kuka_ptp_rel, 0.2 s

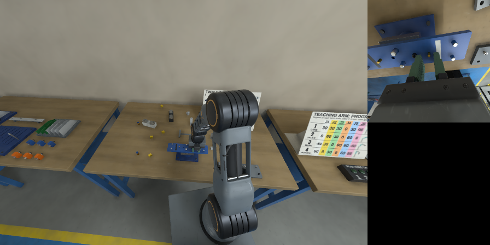R joints -1 25 127 0 27 14, 414 6 96, 0 0 -100, -23 -97 0, 24. Torso joints 584. Base. Head -10 46. Camera 19 153 763, 68 -12 -72, -17 -98 0

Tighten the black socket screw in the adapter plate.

PTP_REL {A1 -1.21, A2 -1.36, A3 -0.92, A4 -0.08, A5 2.25, A6 -6.62}
